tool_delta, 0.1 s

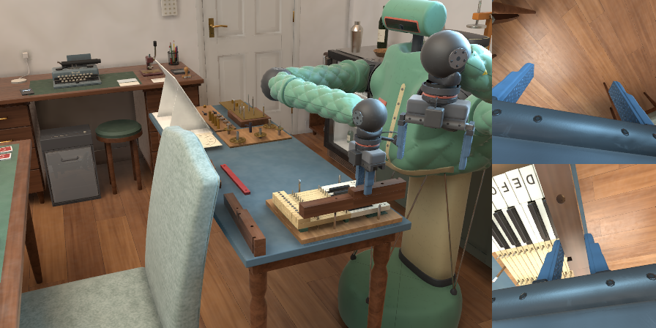R 313 605 1237, 0 100 1, 35 1 -94, 31. L 368 392 934, 0 100 0, 87 0 -49, 110. Camera 1557, -1 39 92, 100 2 0

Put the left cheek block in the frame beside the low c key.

R500499502499499500490 L500499500
